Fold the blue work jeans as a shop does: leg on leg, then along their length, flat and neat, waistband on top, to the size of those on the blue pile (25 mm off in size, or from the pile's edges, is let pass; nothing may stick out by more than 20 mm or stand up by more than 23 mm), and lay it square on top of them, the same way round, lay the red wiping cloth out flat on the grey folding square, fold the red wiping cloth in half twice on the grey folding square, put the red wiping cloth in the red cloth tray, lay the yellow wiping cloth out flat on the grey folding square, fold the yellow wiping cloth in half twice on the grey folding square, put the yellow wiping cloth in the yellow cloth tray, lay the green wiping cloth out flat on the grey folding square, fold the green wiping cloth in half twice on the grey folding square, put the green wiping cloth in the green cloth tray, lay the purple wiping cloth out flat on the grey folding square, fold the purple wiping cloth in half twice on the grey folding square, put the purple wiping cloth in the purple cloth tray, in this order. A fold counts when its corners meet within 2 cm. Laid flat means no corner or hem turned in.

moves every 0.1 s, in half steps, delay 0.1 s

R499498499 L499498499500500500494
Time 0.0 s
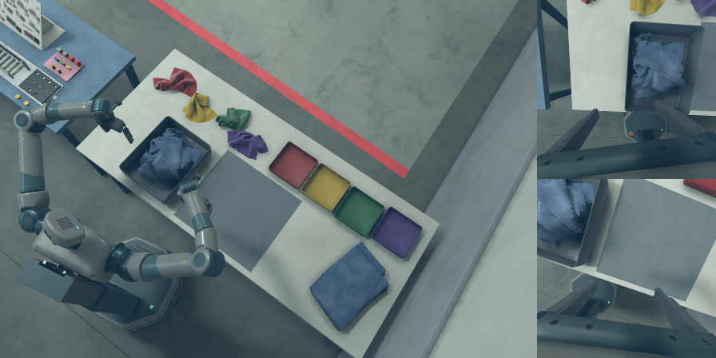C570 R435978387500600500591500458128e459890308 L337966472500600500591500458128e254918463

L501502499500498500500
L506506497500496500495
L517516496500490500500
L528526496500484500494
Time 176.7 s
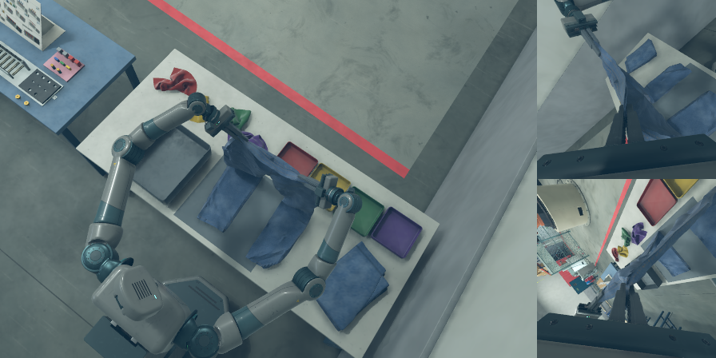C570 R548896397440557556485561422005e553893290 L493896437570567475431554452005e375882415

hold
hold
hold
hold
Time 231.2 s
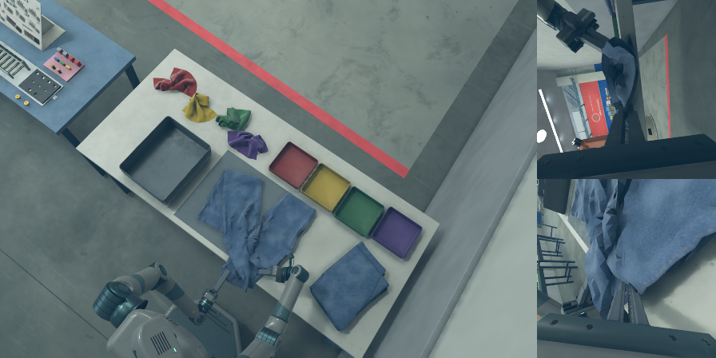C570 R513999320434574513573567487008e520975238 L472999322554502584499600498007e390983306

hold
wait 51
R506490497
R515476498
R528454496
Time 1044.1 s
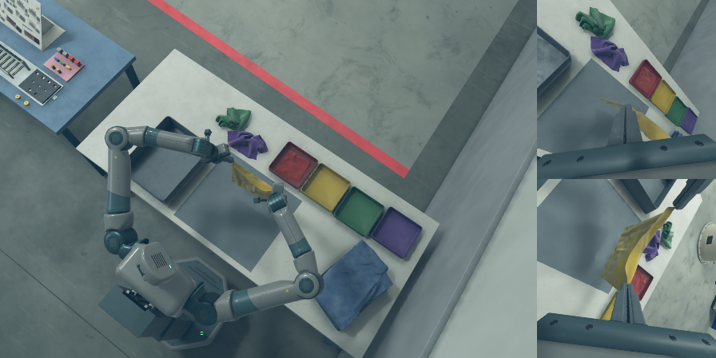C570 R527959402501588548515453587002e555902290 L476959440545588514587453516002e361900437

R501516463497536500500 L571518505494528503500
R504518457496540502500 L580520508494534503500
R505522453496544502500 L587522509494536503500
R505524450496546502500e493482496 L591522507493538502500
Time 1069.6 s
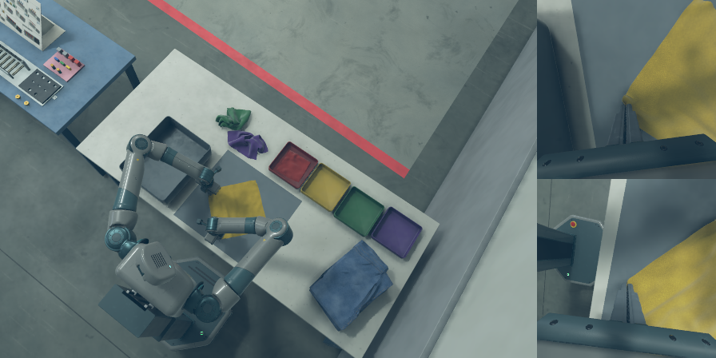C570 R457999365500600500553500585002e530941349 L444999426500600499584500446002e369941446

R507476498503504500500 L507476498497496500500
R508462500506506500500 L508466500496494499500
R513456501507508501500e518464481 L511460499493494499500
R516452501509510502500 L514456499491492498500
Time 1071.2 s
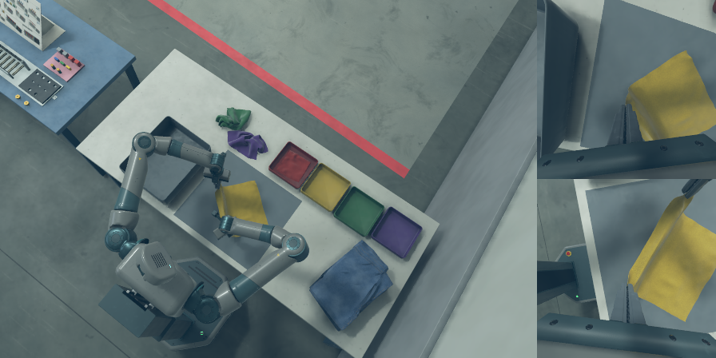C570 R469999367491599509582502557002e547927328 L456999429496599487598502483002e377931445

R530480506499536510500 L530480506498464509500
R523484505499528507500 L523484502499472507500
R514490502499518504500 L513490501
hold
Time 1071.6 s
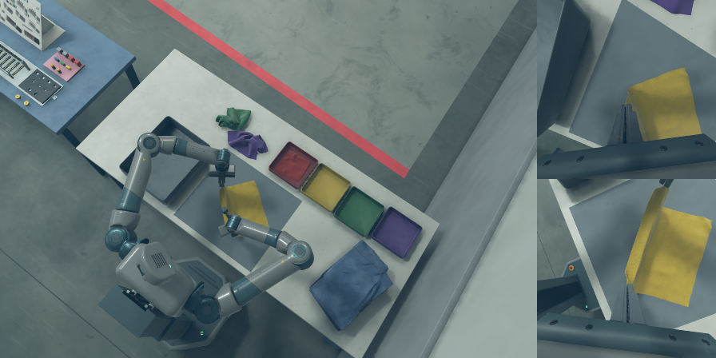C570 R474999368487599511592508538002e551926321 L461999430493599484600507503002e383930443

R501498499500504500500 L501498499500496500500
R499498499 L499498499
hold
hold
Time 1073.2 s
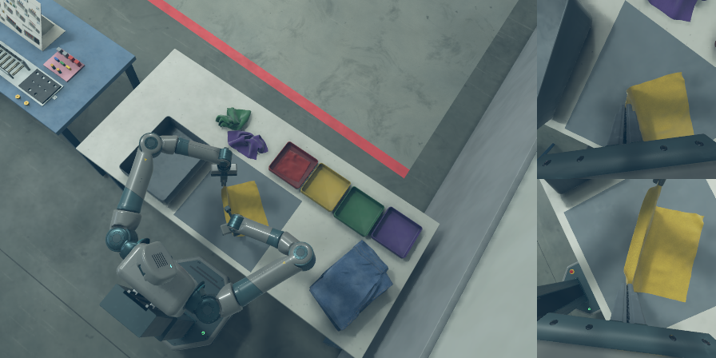C570 R477999370488599511594508535002e554926321 L464999431494599484599507507002e386930444

L511504499500500503500 B537467502
B533470501
B522479501
B509491501
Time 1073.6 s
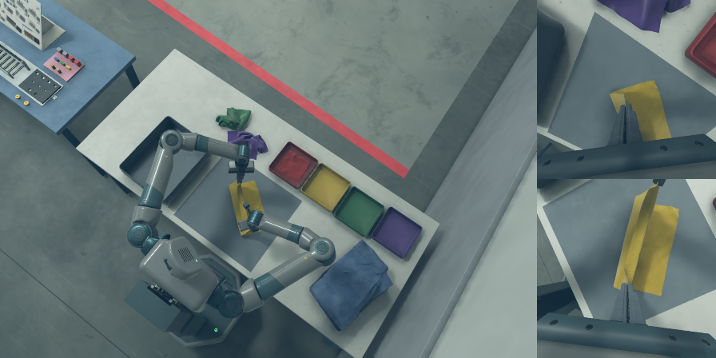C570 R499999375486598511593509535002e573926325 L485999436492598484599509508002e405930447

L486492495
hold
hold
R507504501
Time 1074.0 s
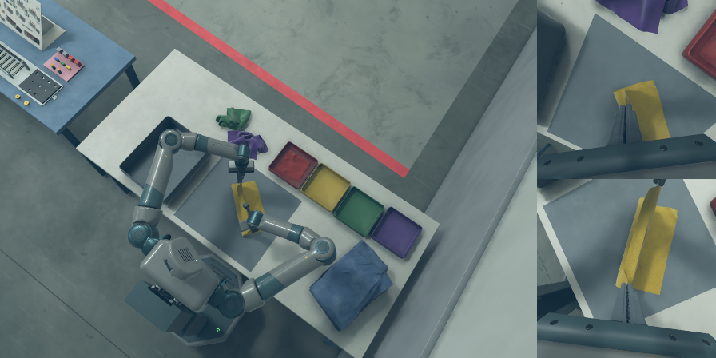C570 R497999374487599511593508535002e575926326 L484999435493599484599508508002e407929448

hold
hold
hold
hold
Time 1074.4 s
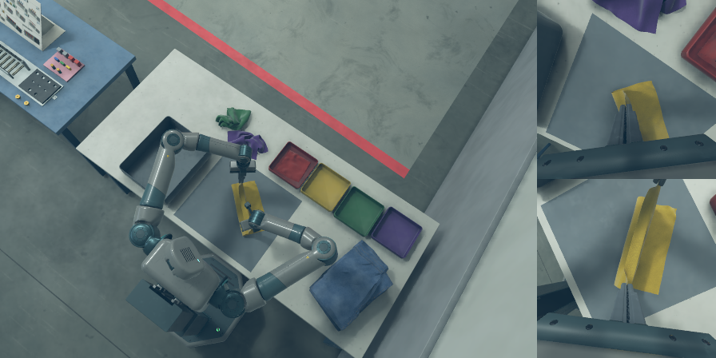C570 R499999374487599511593509535002e576926326 L485999436493598484599509508002e408930448

hold
hold
hold
hold
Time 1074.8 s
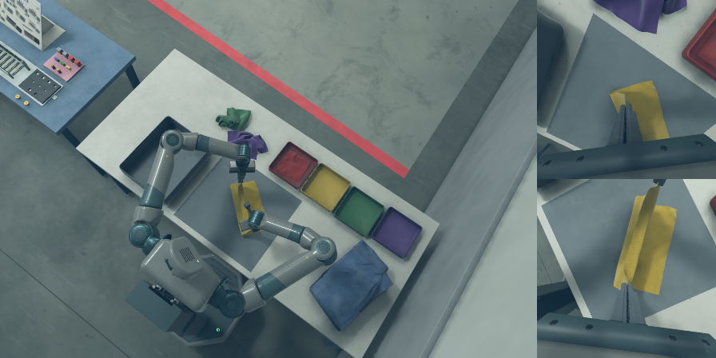C570 R498999374487599511593508535002e576926326 L485999436493598484599508508002e407930448

hold
hold
hold
hold
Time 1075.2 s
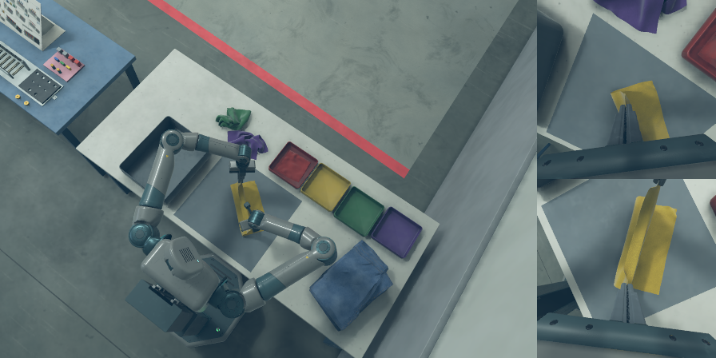C570 R498999374487599511593508535002e576926326 L485999436493598484599508508002e407930448

hold
hold
R501500499500504500500 L499500499500496500500
R501500499500508503500 L501500499500494503500
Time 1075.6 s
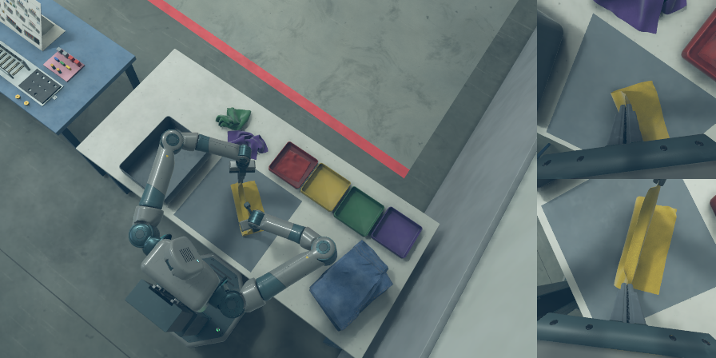C570 R498999374487599511593508535002e576926326 L485999436493598484599508508002e407930448

R506504500499514507500 L504502501499486507500
R508506500499520510500 L507504501498480509500
R513508498498526514500 L511508502496474513500
R514510499498532514500 L513510504496468516500
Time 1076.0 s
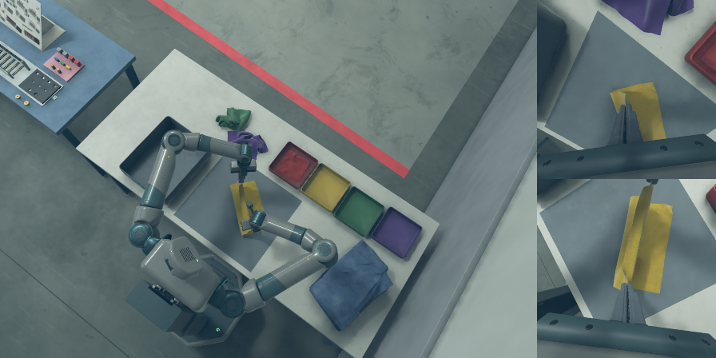C570 R499999374485598512595512528002e577927324 L486999436491598482598512515002e409930448

R515512498498538517500 L516510504495464517500
R517512499497540519500 L516510504497460519500
R518512501498542520500 L516510504497460519500
R520512502498544520500 L516512504497458519500
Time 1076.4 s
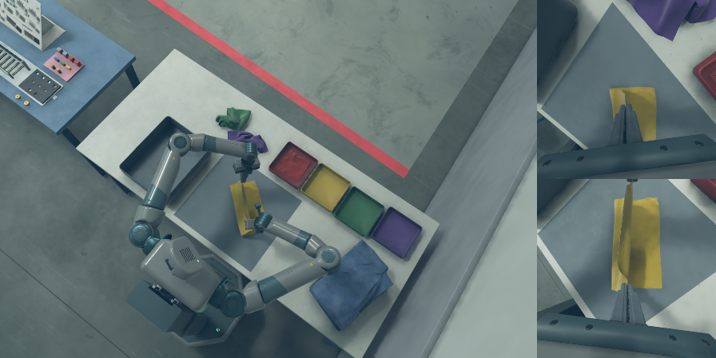C570 R502999374478597514597521509002e581932317 L488999437486596478592521533002e415932446

R520512502497542519500 L517512502495460517500
R517512502497540519500e518524457 L516512501495462517500e546520485
R514510502498536517500 L516508501496466516500
R511508502498530514500 L513506501498470514500
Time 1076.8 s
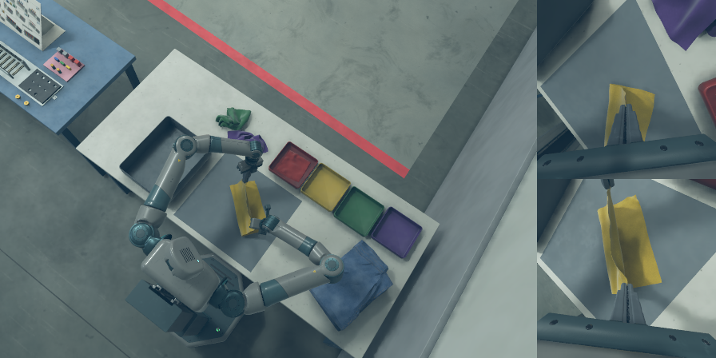C570 R505999375472594518594531486002e584937309 L491999437482594472580531551002e422935444

R508506500498524511500 L510504501499476510500
R506502500499518507500 L507502501499484507500
L503500500499490504500
hold
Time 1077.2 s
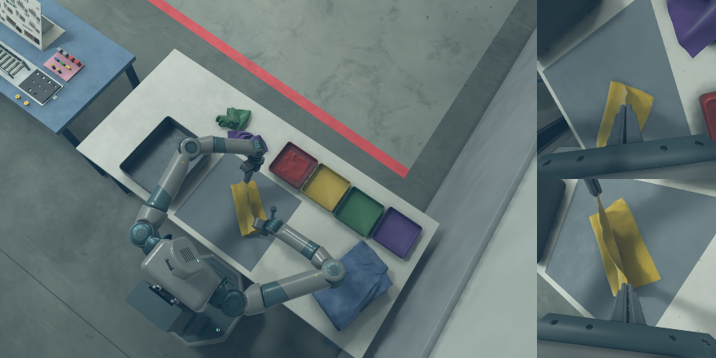C570 R507999375469593521590536474002e586939305 L493999438480593468571536560002e426937443

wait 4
R497498500 L497498500
hold
L496498502
hold
hold
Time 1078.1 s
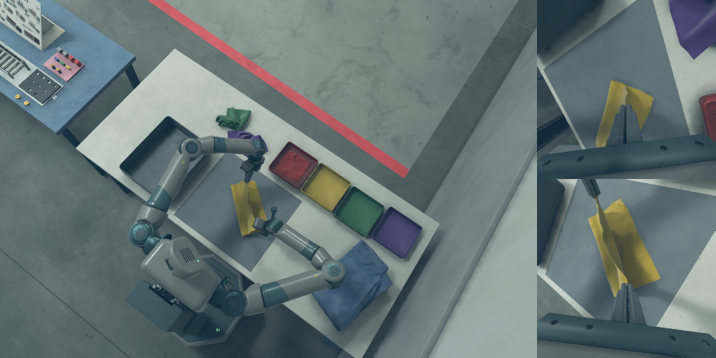C570 R507999375469592522589537473002e586939304 L493999438480592468570537561002e427937443

hold
hold
R500502500499502501500 L499502499500496500500
R506506503497504503500 L501506499500492503500
R516514504495506506500 L506512503502486507500
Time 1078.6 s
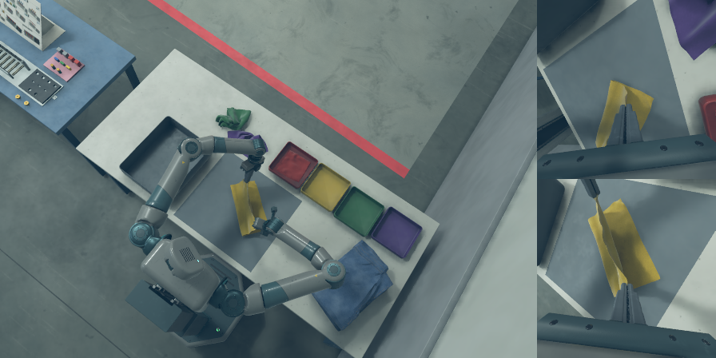C570 R507999375468592522589537473002e586939304 L493999438480592467569537562002e427937443

R524518506492508506500 L510518504505480510500
R531524507490510508500 L512524505505474513500
R533526508489512509500 L514528505506470514500
R533528508489512509500 L513528504505472513500
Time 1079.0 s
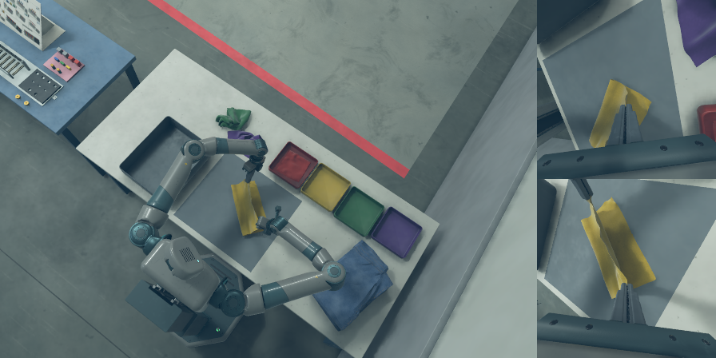C570 R511999377466592519586539467002e586941303 L495999439478592467560539569002e430939441

R530528509490512508500 L513528504506474511500
R523528507492510506500 L510526504505480510500
R517526505492508506500 L510526504505484510500
R511526502492508506500 L509524502503488508500
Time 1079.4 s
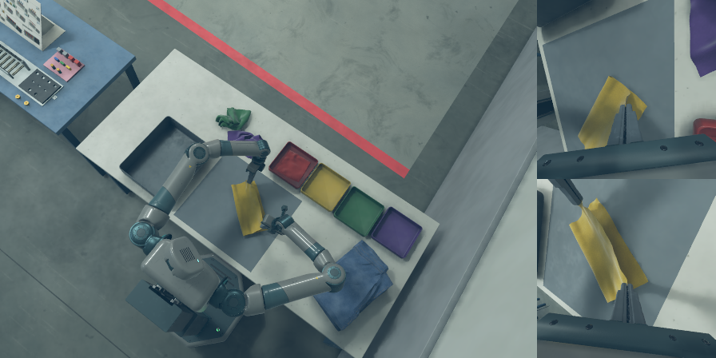C570 R515999378463591516582541460002e587944301 L497999440477591466548541578002e434943439

R510526504493508505500 L509524502503490508500
R509524502493508505500 L507524501503492508500
R507524504495508506500 L507524501503494508500
R504522501 L507522501503494506500
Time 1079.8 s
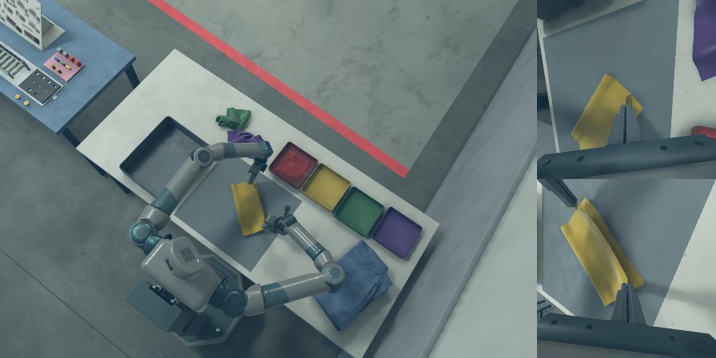C570 R517999378461591514579541455002e587947301 L499999440475590466541542581002e439947437

R504518501496506504500 L504518501503496506500
R503512500 L503514500502496504500
R501508501496504502500 L501510499
hold
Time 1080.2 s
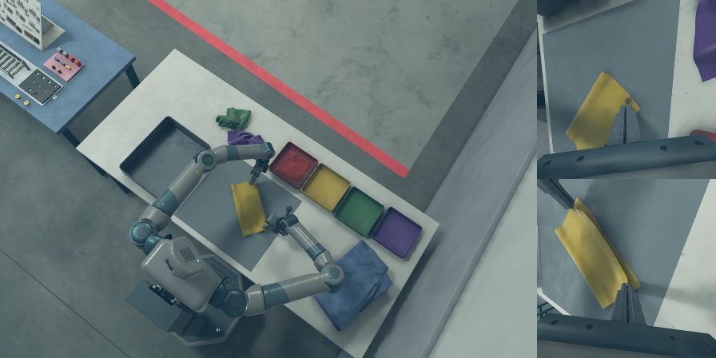C570 R518999379459590513577542452002e587950301 L500999441472590466538542582002e443950434

hold
R499498499500500500500
R497498497
hold
hold
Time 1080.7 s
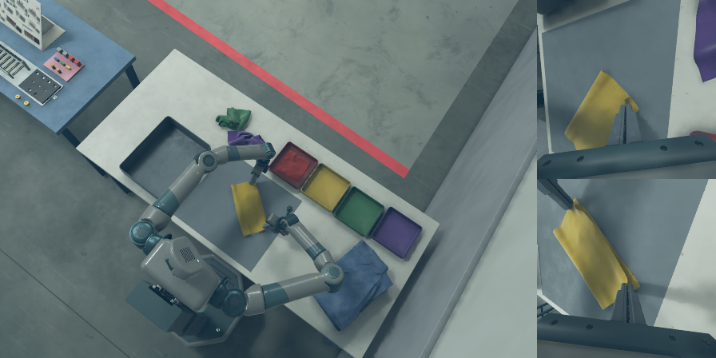C570 R519999379458590513576542451002e586950301 L500999441472590466537542582002e444951433

hold
R499500501 L497500500
R499502501
R500504500 L500504500
R500506500 L500504500
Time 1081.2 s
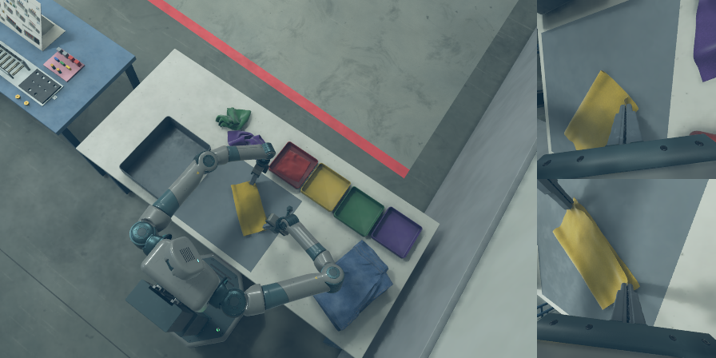C570 R519999379458590513576542451002e586951301 L500999441472590466537542582002e444951433

R503506500 L500506500
hold
L499502499
R500500500
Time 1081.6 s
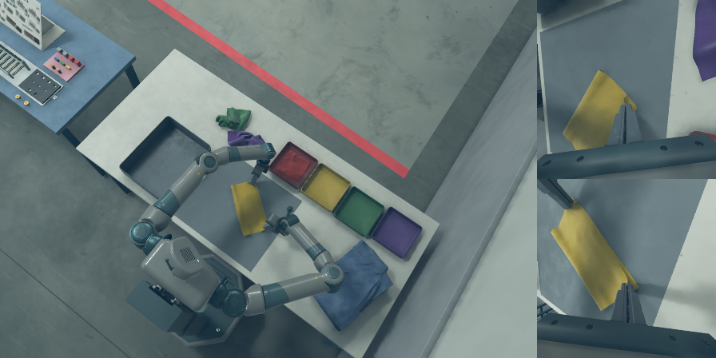C570 R519999379458590513576542451002e586951301 L501999441472590466537542582002e445952432

hold
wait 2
R499498499500500497506 L497500500503500497505e503496500
R499498499503500494508e498490511 L497500503505500494508
R500498497504498490500 L499500504509502487500
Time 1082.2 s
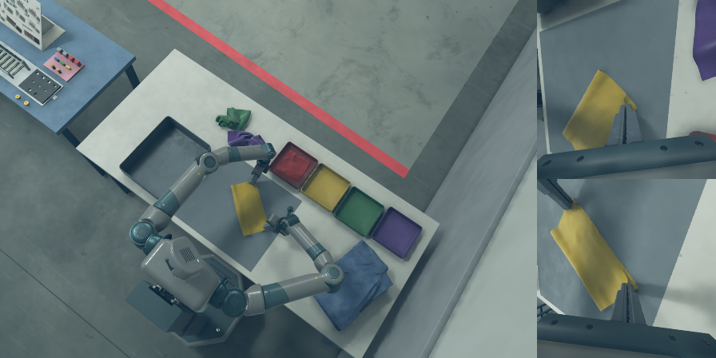C570 R520999379459590513576542451006e586951301 L501999441473590466538542582004e445952432

R500498497505496486506 L497500506513504480504
R501498499508496483500 L499500507517504475500
R503498497506496481503 L499502507519504474500
R503496497503496481500 L503500506520504475500
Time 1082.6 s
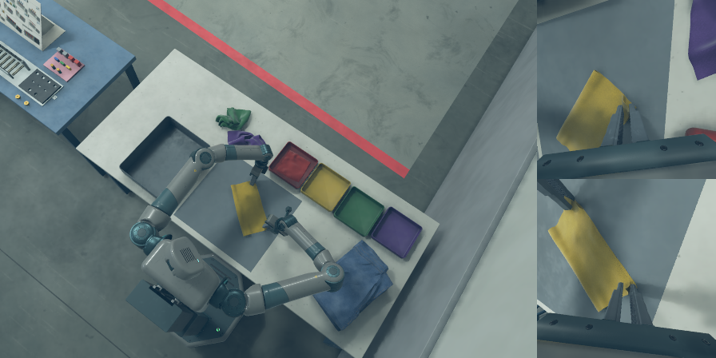C570 R520999379464592515580538453016e586949303 L501999442480594473542534584014e439947437

R506494497499498483503 L503500506522502479503
R504492498496498483500 L505500507525502482500
R503490497494500483504 L503502508526500483500
R503486497492500485500 L505500510528500485500e485464505
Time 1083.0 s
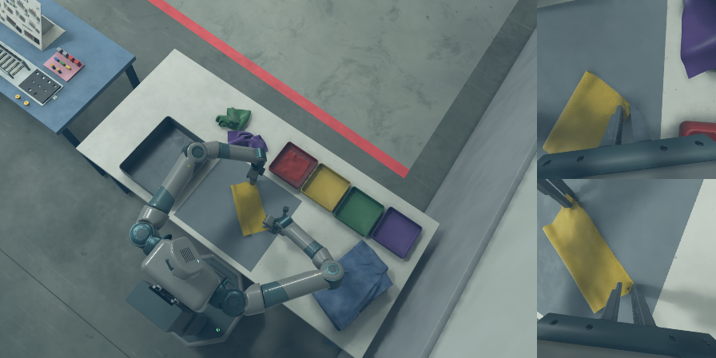C570 R521999378473595515584531455022e586946305 L502999443491598484547518587017e431942441

R501482496492500485500 L505500510523500486500
R501482496492500485500 L503498508519500488500
R503482494492500485505 L505500510514500491504
R503480494492500485500 L505500513511500494500
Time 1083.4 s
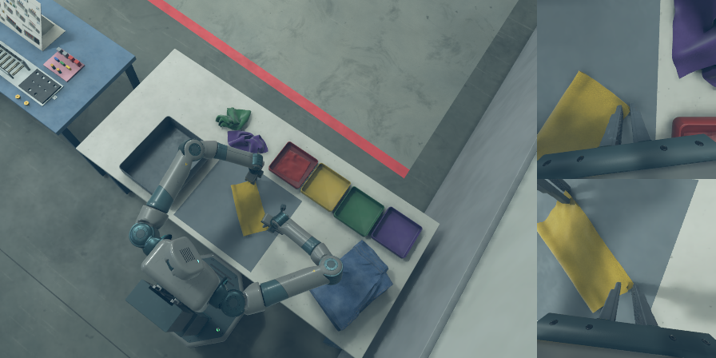C570 R522999378480597511586522454026e584943310 L503999445498600498548503588017e429936442

R504478496492500485500 L506500514510500495497
R504478496492500485500 L506500514508500497500
R503476497492500485503 L506498514507500495500
R503476497492500485500 L506492514
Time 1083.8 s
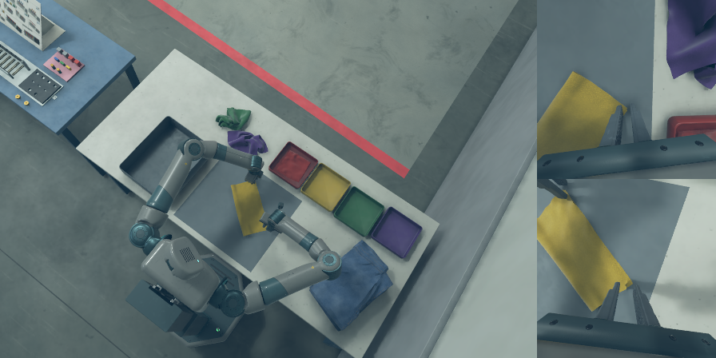C570 R522999377488599507587514453031e583939314 L504999447502600503547496588018e428935442

R501476496492500488500 L505486513500500500504
R500474497492500488500 L505470513496500502500
R500474497494500489500 L503456508493500505500
R499476499495500490500e486474525 L502452507492500503503e506486497
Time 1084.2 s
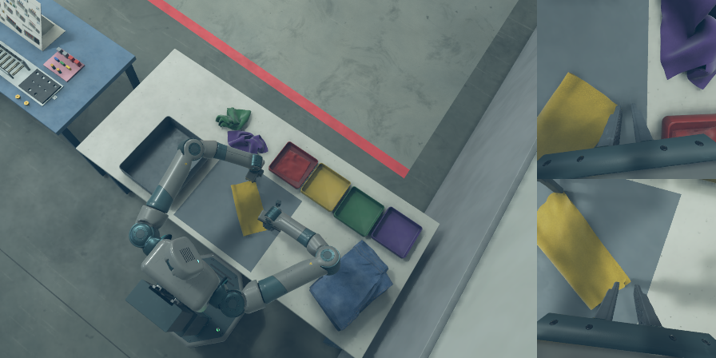C570 R523999377495600503588505453034e580935318 L505999449502600504547495588022e429935442

R497480500495500493500 L500454503492500503500
hold
L499482499
L499492499
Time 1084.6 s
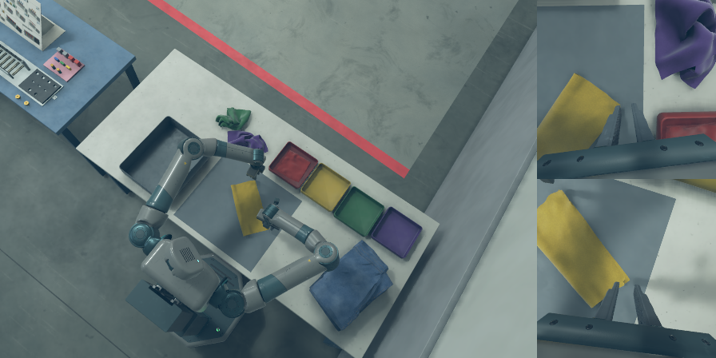C570 R523999377500600500588500453034e579931322 L506999450500600500547500588025e428932441

hold
hold
hold
R499498499501498499500 L497498497500502500500
R500498500501496499500 L496498496500504500504
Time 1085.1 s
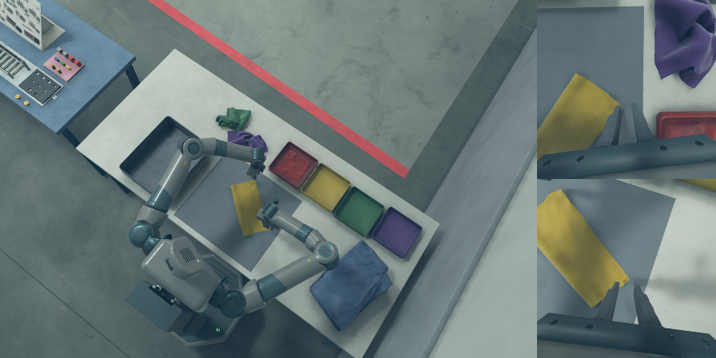C570 R523999377500600500588500452034e578931322 L506999450500600499547501588025e429932441

R501496499500492500500 L493496493500508500500
R501496499500488500500 L490494491500512500500
R501496499500484500500 L484492488501516499500
R503496500500480500500 L480490487500520500500
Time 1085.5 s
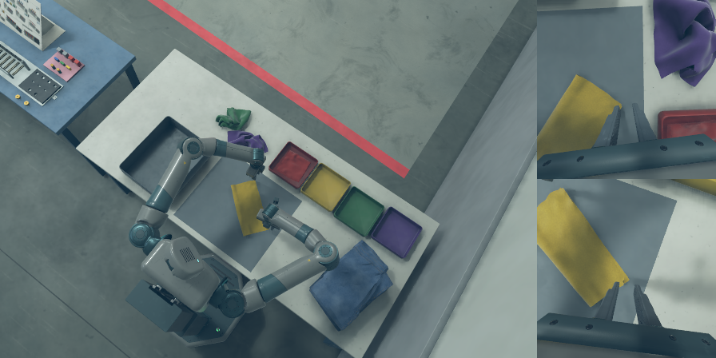C570 R523999377500600500590500455034e578931322 L505999449500600499550501586029e428931441

R503496500500476500500 L475490486500524500500
R503496500500472500500 L475488483500528500500
R503498500500468500500 L472488480500532500500
R504498501500464500500 L471488479500536500500
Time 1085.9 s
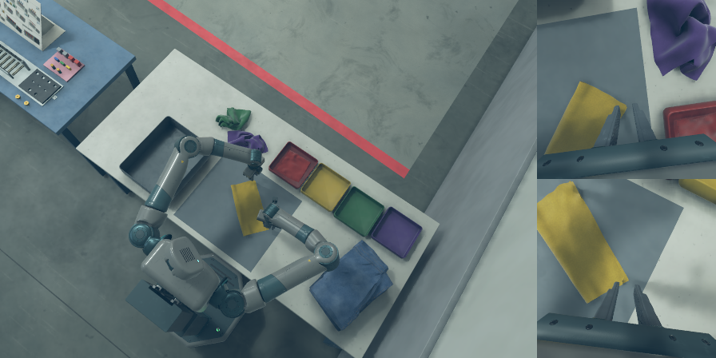C570 R524999377500600500594500467034e579931321 L502999447500600500560500580029e425930443

R506496500500462500500 L468486476500538500500
R506496500501460499500e500494500 L465486473500542500500
R506496500501456499500 L463484472500544500500
R506496500501454499500 L461484472500546500504
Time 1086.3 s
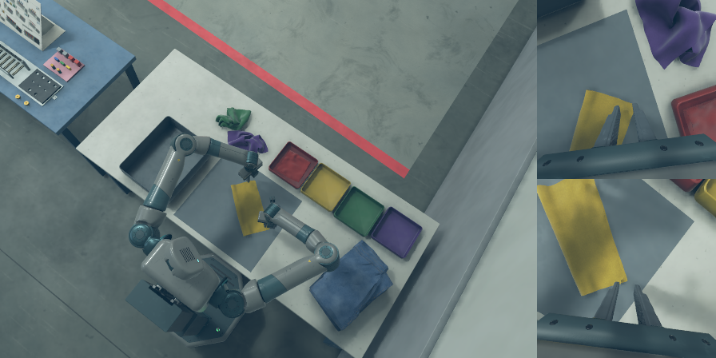C570 R525999378500600500599500486034e579930321 L498999444500600500575500566029e420928444

R504496501500452500500 L460484469500548500500
R507496501500452500500 L459484471500550500497e472488507
R507494501500450500500 L460486469499552501500
R507494501500448500500 L458486469499552501500
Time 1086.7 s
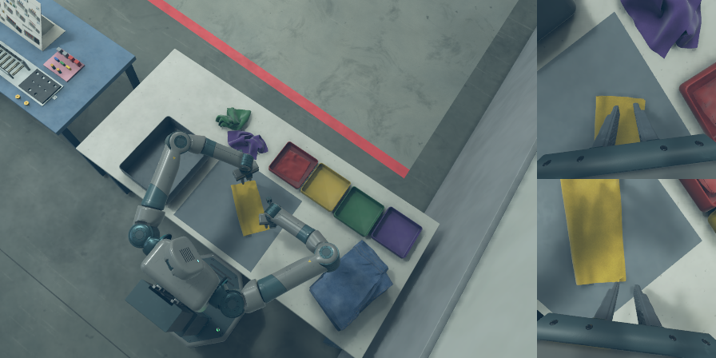C570 R526999378500600500599500511034e579930320 L492999440500600500589500545031e414925446

R506496500500448500500 L457488467499552501500
R506496500500448500500 L457488467500552500500
R506496500500448500500 L460488466500552500500
R506496500500448500500e499496499 L460488466500552500503e476490503
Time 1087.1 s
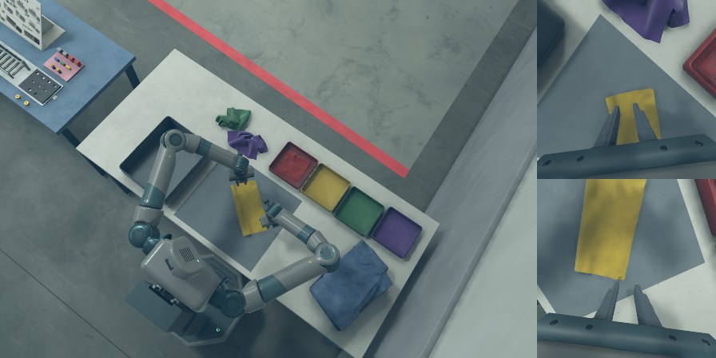C570 R527999378500600500592500538034e579929320 L486999435500600500598500518030e409923447

R504496498500448500500 L463488466500552500500
R504496498500448500500 L465488468500552500500
R504496498500448500500 L466488466500552500500
R503498500501450499500 L469490466499550501500
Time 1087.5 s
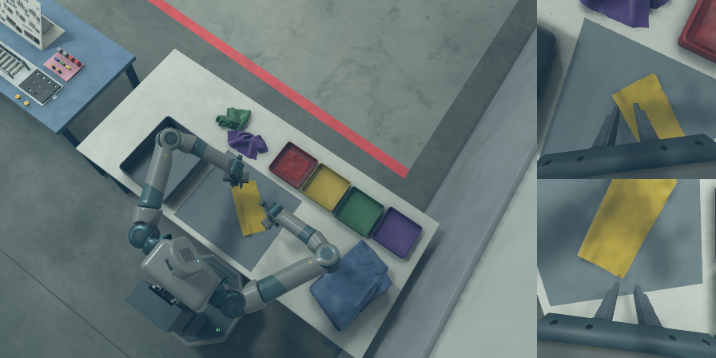C570 R528999378499600500578500563034e580929319 L480999430500600500599500490033e405921447

R503498500501452499500 L469494466499548501500
R503498500500454500500 L472496466500546500504
R501498499500456500500 L473496467501544501500e492494500
R499498499500458500500e499498501 L476496467501542501497
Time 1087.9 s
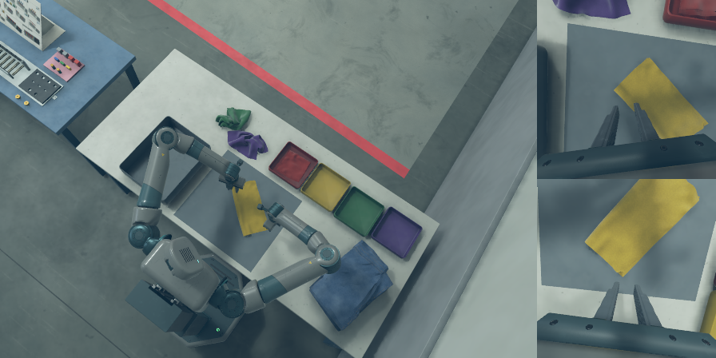C570 R529999379500600500559500581034e580929319 L475999425500600500593500464037e401921448

R497498497500458500500 L480496468501542501500
R496500499501456499500 L483496468501544501500
R496500499503454500500 L484498467501544501500
R496500499503452500500 L487500464501546501500e511496499
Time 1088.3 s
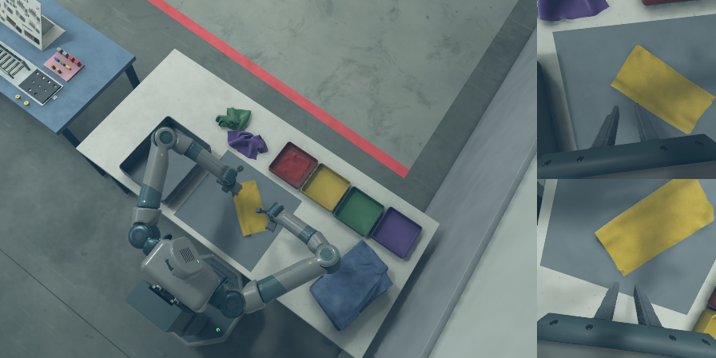C570 R529999378500600500538500592034e580929319 L472999420500600501582501443034e401920447

R497502497501452501500 L490502461501546501500
R494502497501450501500 L491502459501548501500
R494504497500450500500 L495502458501550501500
R493504499500448500500 L497500456501550501500
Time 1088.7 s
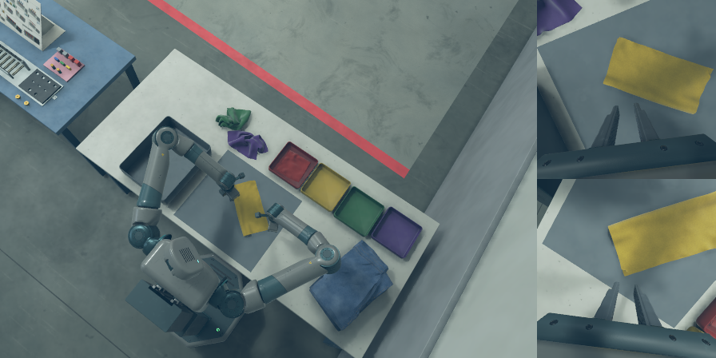C570 R529999379499600501513499599034e580929318 L470999415500600502566502425034e402919447

R493504499503448500500 L499500456503550500500
R493504499503448500500e497500506 L499502456503550500504
R493504499503448500500 L501502455503550500500
R490504499501448501500 L502502453503550500497
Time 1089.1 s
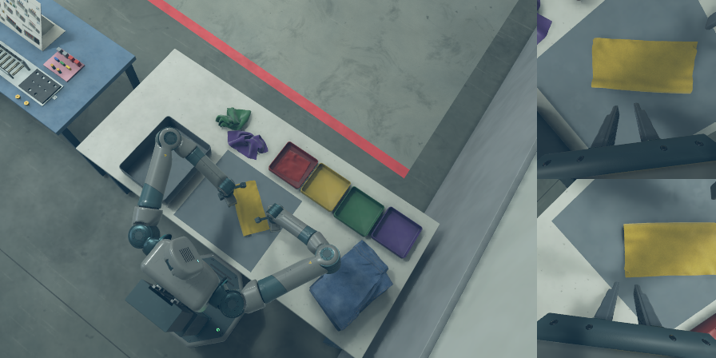C570 R528999379499600501485499599034e580930319 L470999408500600503543503410038e406919446

R490504499500448500500 L502502453501550501500e538496488
R491506498500450500500 L503502452501550501500
R493506499500450500500 L503502452501548501500
R493506499501452501500 L506504452501546501500
